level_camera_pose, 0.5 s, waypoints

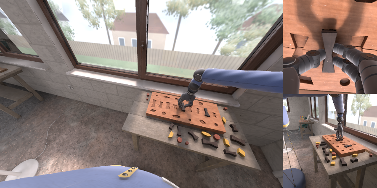R 399 725 562, -1 100 5, -97 -2 23, 11, tips 0 -18 176, 15 14 178, -15 16 178. Base. Camera 795, 0 71 71, 100 1 0
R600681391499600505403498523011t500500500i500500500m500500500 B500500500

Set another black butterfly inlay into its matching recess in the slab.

R600682390498600500403498523000t500513495i500489496m500489496
